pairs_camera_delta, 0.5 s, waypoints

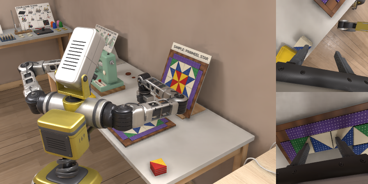R 45 114 1624, 5 89 46, 53 37 -76, 74. L -311 24 1624, 4 89 46, -52 42 -75, 74. Base. Camera 1658, -4 -89 -46

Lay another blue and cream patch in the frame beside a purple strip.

R: position x=+6 y=-42 z=-56 rotation rx=-0.6 ry=-5.5 rz=-2.7 | base forward=+0 left=+0 turn_left=+0.0
